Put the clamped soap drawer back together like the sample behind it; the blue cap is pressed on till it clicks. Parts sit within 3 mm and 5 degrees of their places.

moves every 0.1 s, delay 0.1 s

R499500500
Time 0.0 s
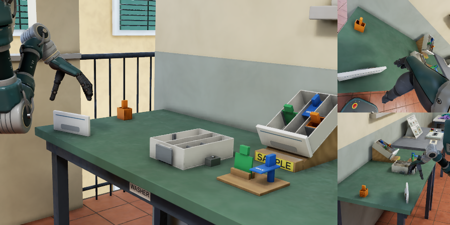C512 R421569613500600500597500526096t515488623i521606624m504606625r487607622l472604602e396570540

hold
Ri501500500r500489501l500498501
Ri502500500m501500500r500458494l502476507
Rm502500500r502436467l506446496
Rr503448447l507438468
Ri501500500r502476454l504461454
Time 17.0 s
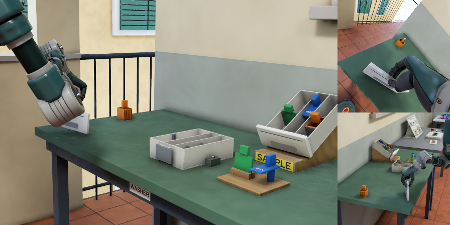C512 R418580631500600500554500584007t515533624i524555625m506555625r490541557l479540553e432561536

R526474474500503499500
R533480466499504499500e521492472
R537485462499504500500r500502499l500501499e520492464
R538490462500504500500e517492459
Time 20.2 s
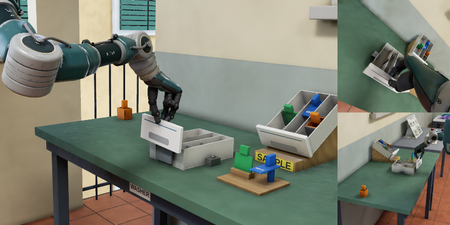C512 R498571546500600500577500564007t515533624i524555626m506555625r490543556l478542551e436527460

hold
hold
R497495503499501496500
R495491505499501493500t501518494i498493497m498490494
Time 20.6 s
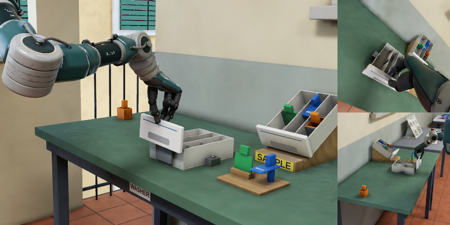C512 R498571547500600500577500564007t515533625i524555625m507555625r490543556l478542551e436527460

R496492504499501494500
R498497502
hold
hold
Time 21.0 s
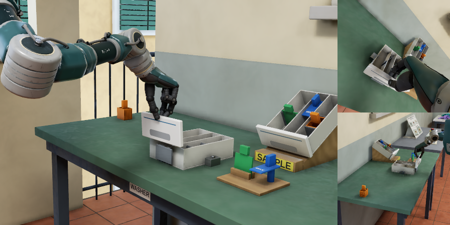C512 R497568548508600499578495563007t515533625i524555625m506555625r490543556l478542551e436528460

hold
hold
R499502501499500503500
R501505502498500505500
R501507503498499504500
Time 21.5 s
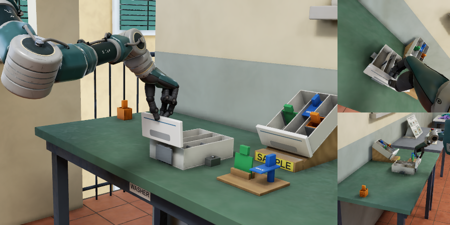C512 R497569548506600498578497563007t515533625i524555625m506555625r490543556l478542551e436528461

R500506502
R500504502
R501502503
R501502503
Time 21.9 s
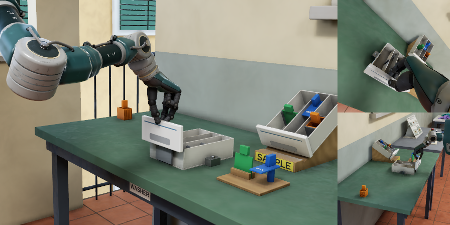C512 R498572548502600497577501564007t515533625i524555625m506555625r490543556l478542551e438529463

R500502502
R499504501
R498505500
R498506500
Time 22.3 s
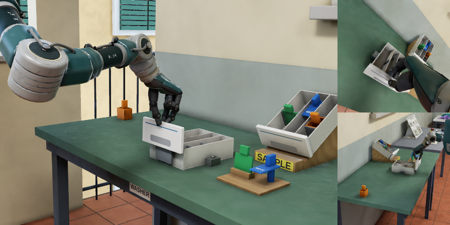C512 R499573549502600497577501564007t515533625i524555625m506555625r490543556l478542551e438530464

R498506500
hold
hold
hold
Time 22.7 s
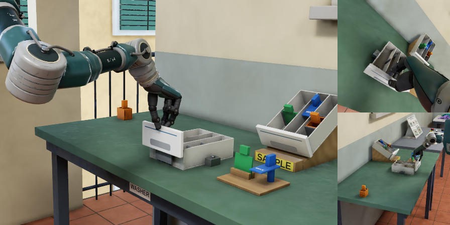C512 R498575549502600497577500564007t515533625i524555625m506555625r490543556l478542551e437531463

R499504500
R499510500501500500500
R499513500
R499512501
